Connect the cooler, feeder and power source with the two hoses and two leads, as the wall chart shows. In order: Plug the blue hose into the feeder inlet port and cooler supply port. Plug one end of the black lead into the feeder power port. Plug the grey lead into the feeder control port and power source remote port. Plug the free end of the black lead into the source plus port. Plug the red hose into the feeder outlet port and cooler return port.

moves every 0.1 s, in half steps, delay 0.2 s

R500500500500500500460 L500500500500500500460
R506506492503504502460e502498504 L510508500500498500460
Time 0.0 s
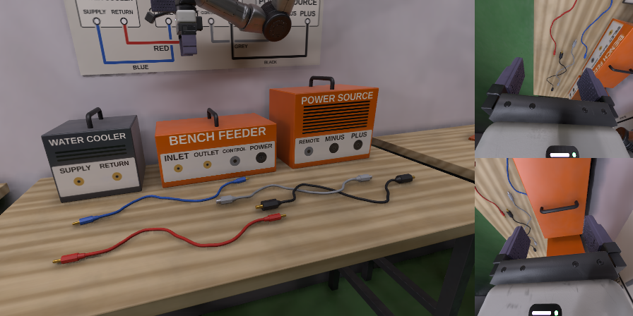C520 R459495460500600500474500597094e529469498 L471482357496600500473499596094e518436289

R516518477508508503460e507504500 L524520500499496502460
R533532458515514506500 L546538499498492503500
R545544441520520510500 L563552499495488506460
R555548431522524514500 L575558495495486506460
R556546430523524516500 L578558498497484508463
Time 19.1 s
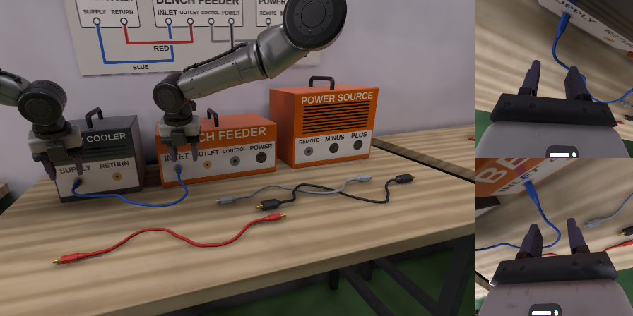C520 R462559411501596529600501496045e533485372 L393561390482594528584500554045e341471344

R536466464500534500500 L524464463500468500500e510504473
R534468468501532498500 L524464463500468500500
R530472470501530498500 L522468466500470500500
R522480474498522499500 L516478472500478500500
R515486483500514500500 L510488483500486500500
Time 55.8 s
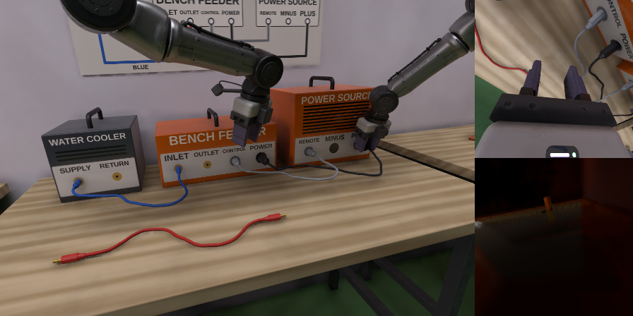C520 R606577468493596528597500525038e654471425 L501551407475594521561499580042e445477359

hold
R501492496
R502480487
R504464474500504500500
R504454461500510500497
R497452453500518500507
R487456451500526500500
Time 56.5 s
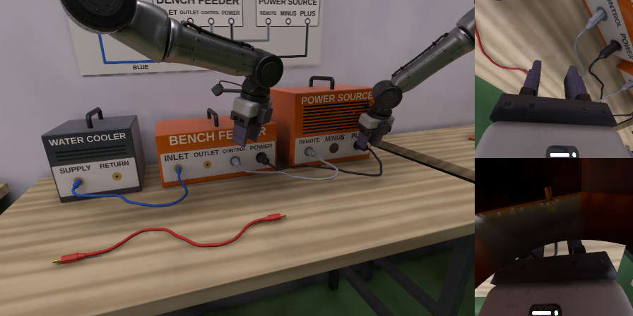C520 R607570463494596528598500522038e660468421 L501551408475595520561499580042e445477359

R479460450502532501500
R479464450502534501500e503502452
R479466450500534500500
R481466451500534500500
R478468449500534500500
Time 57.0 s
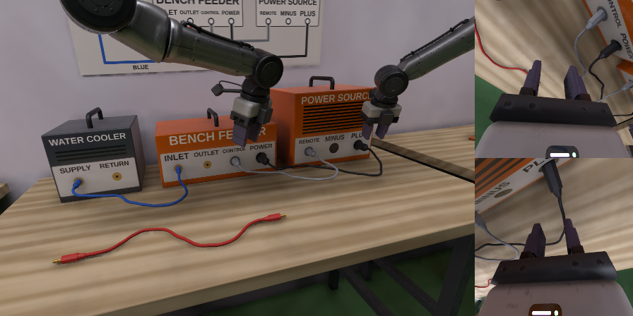C520 R603560450501596529600501495035e662467409 L501551408475595520561499580042e445477359

R479470450500534500500
R477470454500532500500
R480470453500530500500
R483476465501522498500
R488484479501514498500
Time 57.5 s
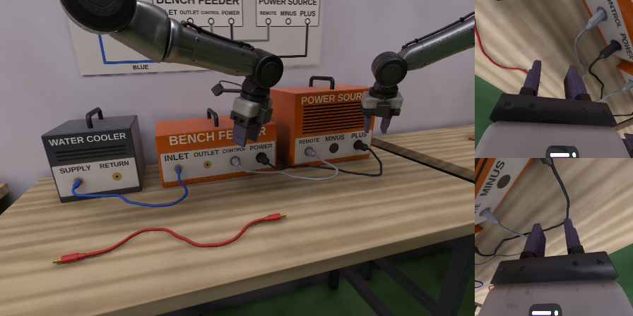C520 R598552438509596527594501467035e659468395 L501551407475595520561499580042e445477359

R495492494500508500500
R500498497
hold
hold
B500501500
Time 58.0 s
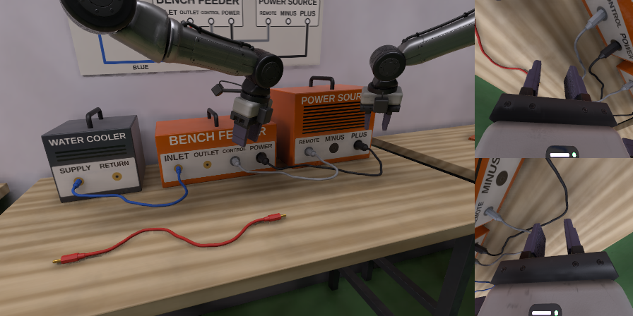C520 R596550435511596527592501460035e658469392 L501551407475594521561499580042e445477359

B500507500
B500518500
B500531500
B500543501
B500553501
B500561501
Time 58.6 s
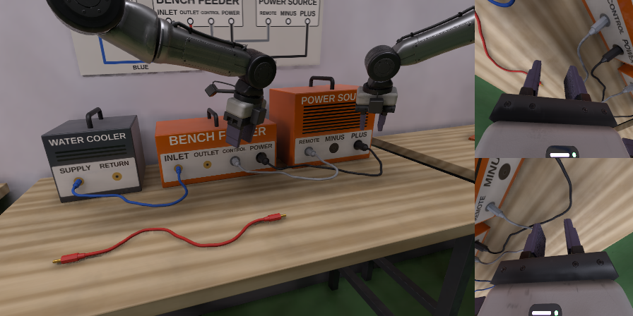C520 R588550433511596527592501460035e647469389 L492551405474594520560499580042e435477356

B500566501
B500568501
B500566501
B500562501
B501555500
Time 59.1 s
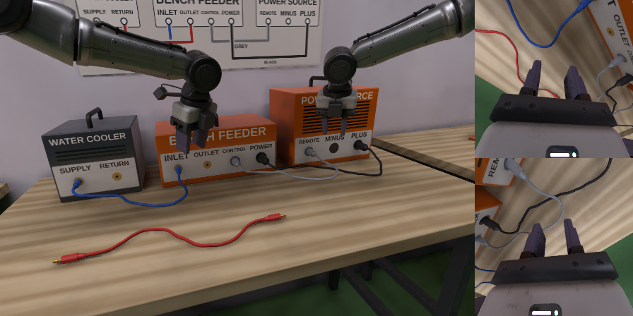C520 R556550424511596527592501460035e615469380 L460551396474594520560499580042e402477346

B501547500
B500536500
B500523501
B500510500
hold
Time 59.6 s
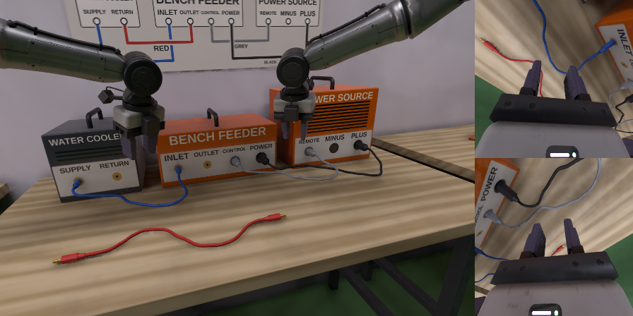C520 R532550417511596527592501461035e593469375 L436551389474594520560499580042e381477340

hold
hold
hold
hold
hold
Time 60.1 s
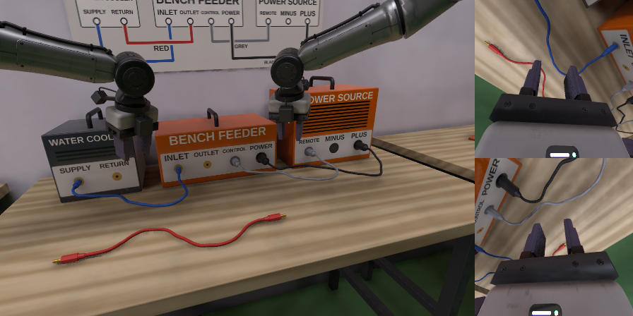C520 R531550417511596527592501461035e593469374 L436551389474594520560499580042e380477340

R496504492500504500500 L496506492500496500493
R490510480500512500500 L490512480500488500500
R481522459500522500500 L479524457500478500500
R472532443500530500500 L472534440500468500500
R463540431500536500500 L467542429500464500500
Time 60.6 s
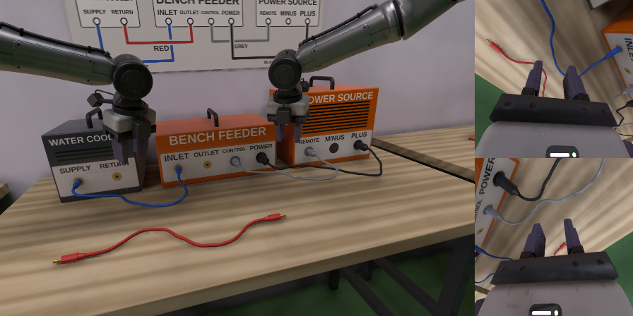C520 R529552413513596526588501453035e589470370 L433553385473594518553499585035e380477337

R461544432500538500500 L467542429500462500500
R461546432500538500500e429518448 L465542430500460500500e501486461
R462544433500538500500e431514455 L465542430500460500500e500486466
R465546435500538500500e432510458 L467546434500462500500e507490470
R470550436500538500500e433508463 L472550437500462500500e516496472
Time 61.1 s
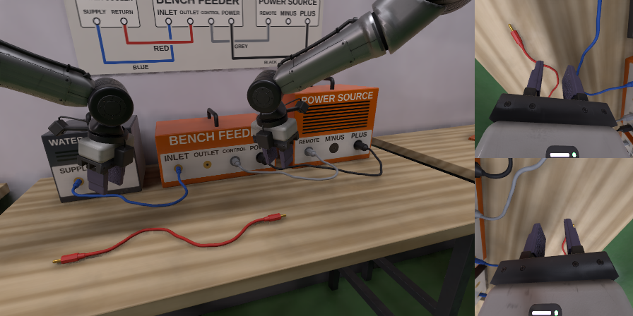C520 R520563395521596520568501427035e572475355 L424565367468594508521499598035e381473326

R474548441500536500500 L472552443500462500500e518498476
R475542450500534500500 L472548447500464500500
R480532463500526500500 L477536461500474500500
R486520478500516500500 L489520475500484500500e515500483
R496510492500508500500 L497508490500492500500e511500488
